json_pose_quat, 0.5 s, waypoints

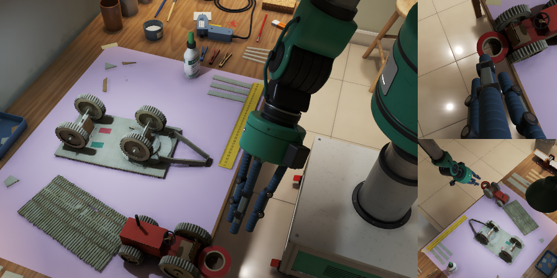R 388 534 868, 11 58 -81, 92 25 30, 29. Camera 326 885 1512, 21 -61 -76, -94 -34 1
{"arm": {"position": [0.388, 0.534, 0.868], "rotation": [0.125, -0.542, -0.781, -0.282], "gripper": 0.029}}

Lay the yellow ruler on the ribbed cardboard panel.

{"arm": {"position": [0.416, 0.426, 0.861], "rotation": [0.133, -0.524, -0.797, -0.269], "gripper": 0.041}}
